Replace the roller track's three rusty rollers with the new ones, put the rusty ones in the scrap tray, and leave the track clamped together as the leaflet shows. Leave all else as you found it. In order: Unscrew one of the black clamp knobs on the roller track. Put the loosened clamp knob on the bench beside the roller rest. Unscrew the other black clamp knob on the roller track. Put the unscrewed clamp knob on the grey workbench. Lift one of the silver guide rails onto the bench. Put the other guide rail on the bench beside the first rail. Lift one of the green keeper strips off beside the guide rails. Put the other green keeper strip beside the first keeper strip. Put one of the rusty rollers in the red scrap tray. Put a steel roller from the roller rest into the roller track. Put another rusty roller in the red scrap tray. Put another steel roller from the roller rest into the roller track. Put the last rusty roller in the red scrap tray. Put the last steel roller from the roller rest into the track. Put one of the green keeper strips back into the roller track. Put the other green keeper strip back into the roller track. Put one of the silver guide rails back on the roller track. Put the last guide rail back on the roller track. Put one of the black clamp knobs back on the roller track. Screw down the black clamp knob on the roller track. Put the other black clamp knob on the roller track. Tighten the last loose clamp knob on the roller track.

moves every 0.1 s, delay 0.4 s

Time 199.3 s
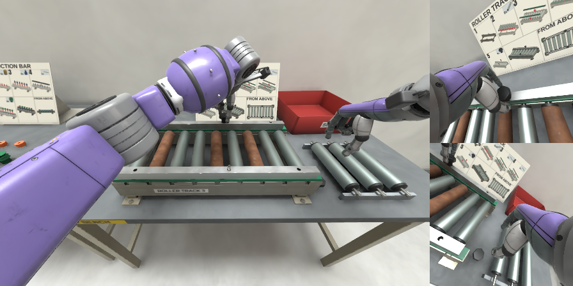C538 R582559325500600500498500600035t515512624i514581625m506544574r490540566e625527241 L508563371501600500539500408031t515485624i515422626m507456573r490460565e462532299 E500539

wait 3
L500500500500504500500
L500500500500515500500
L500500500500526500500
L499501500500530500500
L500500500500530500500
L500500500500531499500
L500500500500531499500
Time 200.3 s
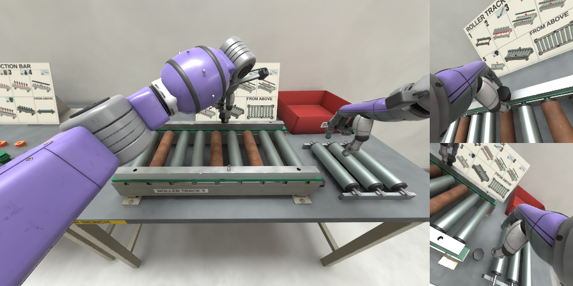C538 R582559325500600500498500600035t515512624i514581625m506544574r490540566e625527241 L508563371500600500524500403030t515484625i515422626m506457574r490460566e459533299 E500539

L500500501500531500500
L500500501500531500500
L500500500500526499500
L500500500500515499500
hold
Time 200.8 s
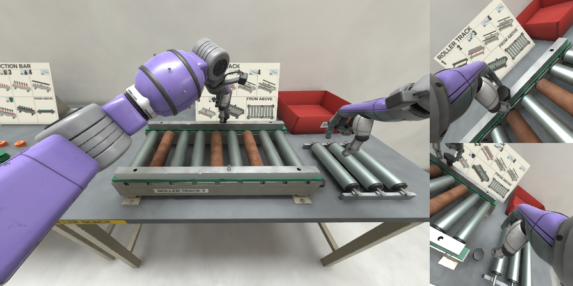C538 R582559325500600500498500600035t515512624i514581625m506544574r490540566e625527241 L509563371500600500466500406030t515484625i515422626m506457574r490460566e448537299 E500539

hold
hold
hold
hold
hold
Lt500496500i500506500
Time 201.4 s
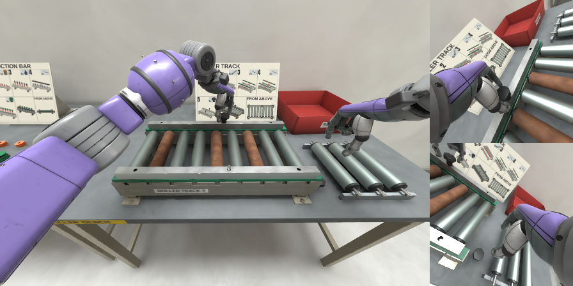C538 R582559325500600500498500600035t515512624i514581625m506544574r490540566e625527241 L509563371501600500439500420030t515484625i515422626m506457574r490460566e447538299 E500539

Lt500495500i500507500
Lt500495500
Lt500495500i500507500
Lt500496500i500502499
Lt500498500i500506499
Lt501493499i501510498m500500498r500500498
Lt501489498i501514497m501500497r500500497
Li502514497
Lt501488497i502515496m500500497r500500497
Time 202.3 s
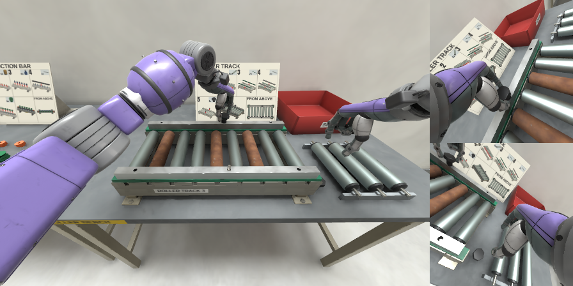C538 R582559325500600500498500600035t515512624i514581625m506544574r490540566e625527241 L509563371501600500440500420022t515479625i515428626m506457574r490460566e447538299 E500539

Li502515497m500500497r500500497
Lm500500497
Lm500500497r500500497
hold
Lm500500497r500499497
hold
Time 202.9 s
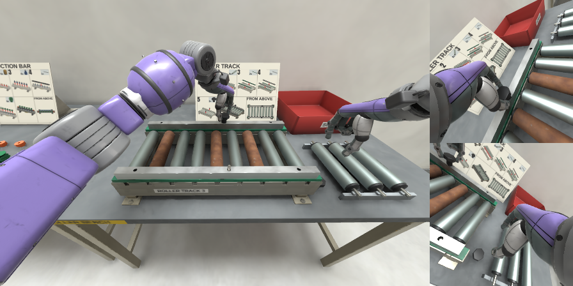C539 R580559324500600500499500600035t515512624i514581625m506544574r490540566e624527240 L508563370501600500439500420021t515478624i515429626m506457569r490460561e445538298 E500539

L500500500m500500497r500499498
hold
hold
Lm500499499r500499499
hold
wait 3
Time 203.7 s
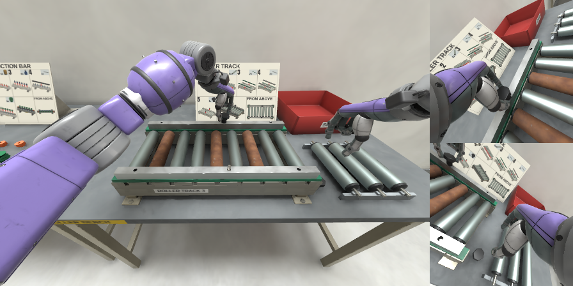C538 R582559325500600500498500600035t515512624i514581625m506544574r490540566e625527241 L509563371501600500440500420021t515479624i515429626m506456563r490458556e447538299 E500539

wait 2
L500500500500496500500
L500500500500485500500
L499500500500474501500
L499500500500470501500
L500500500500469500500
L500500500500469500500
L500500500500470500500
L499500500499469500500
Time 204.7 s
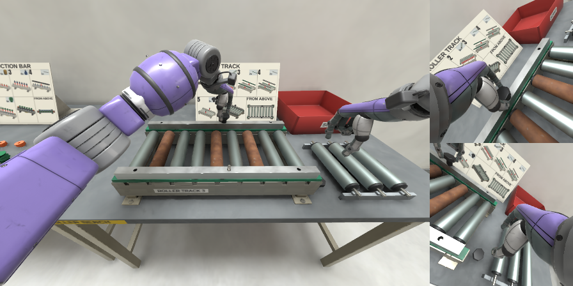C538 R582559325500600500498500600035t515512624i514581625m506544574r490540566e625527241 L509563371501600500457500410021t514479624i515430626m506456563r490457556e447538299 E500539

L500500500499470500500
L500500500500473501500
L500500500500485501500
hold
L500500500500500500500t503487498i501512497m500499500r499499500
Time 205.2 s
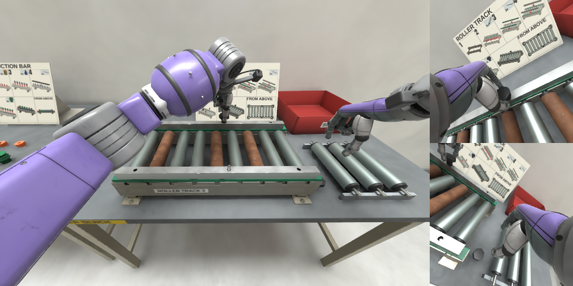C538 R582559325500600500498500600035t515512624i514581625m506544574r490540566e625527241 L509563371501600500514500401022t514479624i515430626m506456563r490457556e456535299 E500539

hold
hold
hold
L500499500
Le499495500
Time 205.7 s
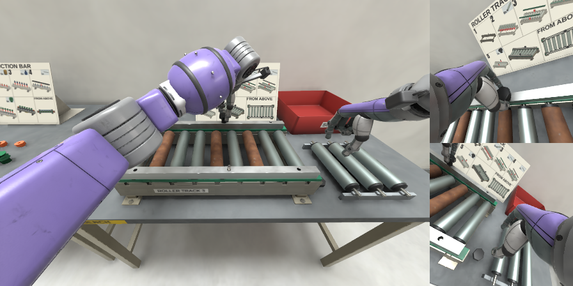C538 R582559325500600500498500600035t515512624i514581625m506544574r490540566e625527241 L509563371500600500538500408022t514480624i515430626m506455563r490457556e463534299 E500539

L500498500
hold
R500500500 L500500500
hold
hold
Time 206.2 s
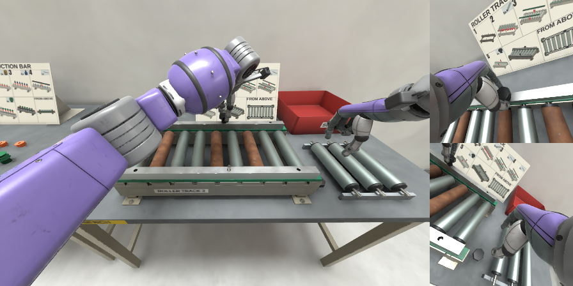C538 R582559326500600500498500600035t515512624i514581625m506544574r490540566e625527241 L509563371500600500538500408022t515480624i515431626m506455563r489457556e463533299 E500539

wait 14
L500500500t501492499i501508499
Lt500499500i500501500
Lt500501500i500499500
Lt500501500i500499500
Lt500502500i500498500
Lt500502500i500497500
Lt500506500i500493500m500501503r500501503
Lt500503500m500502507r501502506
Lt501501500m500502507r501503507
Lm500501507r501502506
Lm500500505r500501504
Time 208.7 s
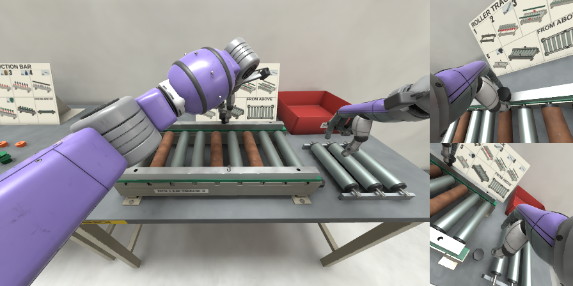C538 R582559326500600500498500600035t515512624i514581625m506544574r490540566e625527241 L509563371500600500538500408027t514483625i515427626m506455563r489457556e463533299 E500539

Lt500499500i500501500r500500503
hold
hold
Lm500500501
hold
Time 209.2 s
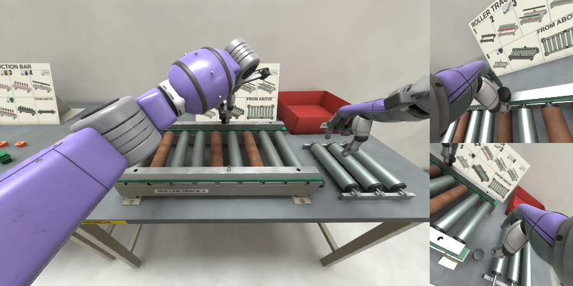C538 R582559326500600500498500600035t515512624i514581625m506544574r490540566e625527241 L509563371500600500538500408031t515485625i515422626m506457573r490460564e463533299 E500539

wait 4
L500500500500505500500
L500500500500517500500
L500500500500526500500
L499500499500530500500
L499500499500530500500
L500500500500531499500
L500500500500531499500
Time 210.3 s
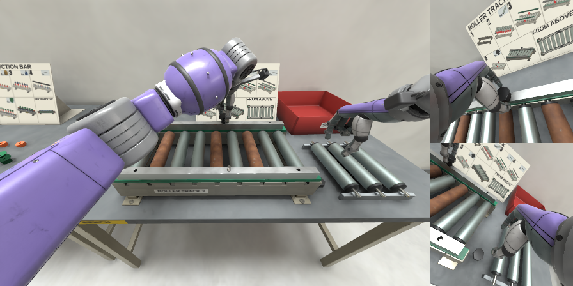C538 R582559326500600500498500600035t515512624i514581625m506544574r490540566e625527241 L509563371500600500528500404030t515484625i515422626m506457574r490460566e460534299 E500539

L499500500500531500500
L499500500500530500500
L500501500500525499500
L500501500500514500500
L500500500
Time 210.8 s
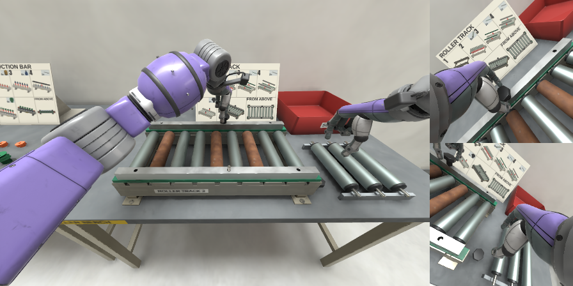C538 R582559326500600500498500600035t515512624i514581625m506544574r490540566e625527241 L509563371500600500470500405030t515484625i515422626m506457574r490460566e448538299 E500539

L500499500500500500500
L500500500
hold
hold
hold
